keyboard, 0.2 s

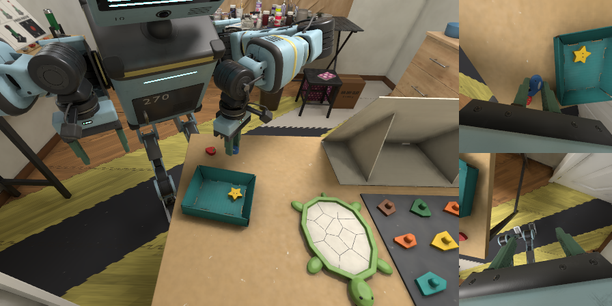R -295 370 369, 0 100 0, -87 0 -49, 80. L 17 426 450, 1 100 0, -56 1 -83, 24. Base. Camera 1300, 1 70 71, 100 -2 0

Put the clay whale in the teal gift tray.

L> a22 r10 s35 x6
